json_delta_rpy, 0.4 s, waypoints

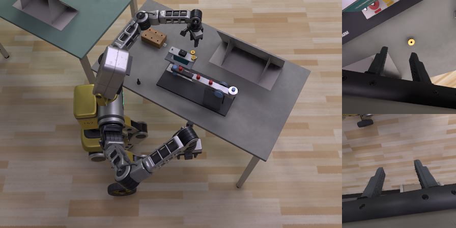R 379 -360 430, 0 0 -100, 100 0 0, 59. L 524 403 205, 0 0 -100, -29 96 0, 45. Base. Camera 276 -843 1826, 4 44 -90, 99 -10 -1

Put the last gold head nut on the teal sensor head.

{"right": {"position": {"x": 0.1, "y": -0.2, "z": -0.3}}, "left": {"position": {"x": 10.7, "y": 64.3, "z": -133.4}, "rotation": {"roll": 0.3, "pitch": 0.1, "yaw": 28.5}}}
